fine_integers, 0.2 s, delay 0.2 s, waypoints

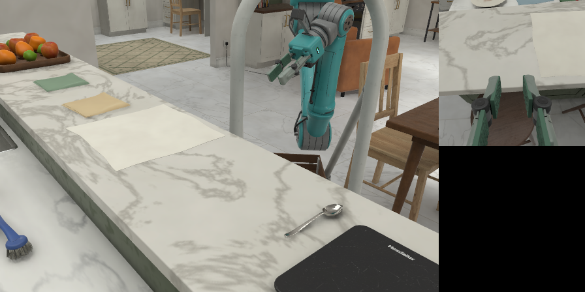R 877 -128 1207, 62 -62 -49, -72 -70 -3, 27. Camera 1837 -177 1479, -89 -9 -44, -10 99 0
87731,-12840,120670,22310,-9652,13229,2706

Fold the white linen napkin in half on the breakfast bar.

87241,-17889,117670,22278,-9744,13295,2706
